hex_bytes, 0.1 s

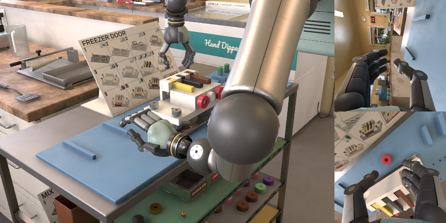R 19 408 1322, -2 100 6, 96 0 28, 55, tips 0 -37 145, 23 35 147, 0 36 147, -23 35 146. L -111 435 861, -76 0 65, 0 100 0, 14, tips 0 17 145, 23 -15 147, 0 -15 147, -23 -15 147. Base. Camera 566, -2 42 91, 100 4 0

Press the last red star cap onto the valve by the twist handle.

7EE7A68C27CC7D06988FD800800800800800800800800800800800800800800800800800800E29800800800800800800800800800800800800800800800
